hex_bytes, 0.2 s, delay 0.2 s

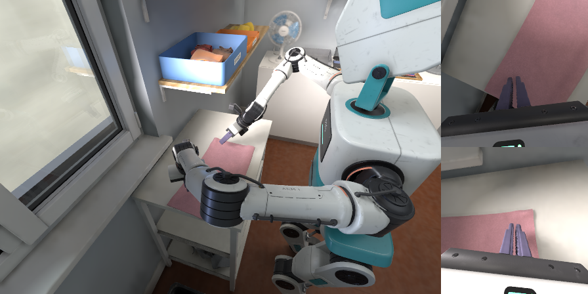R -5 709 849, -53 82 22, 54 14 83, 6. L -140 707 555, -7 97 23, 97 1 24, 9. Base. Camera 1545, -2 66 75, 100 2 0

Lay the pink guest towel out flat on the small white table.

78678981387577D69BEFD7ED89684782382F777F36800800800
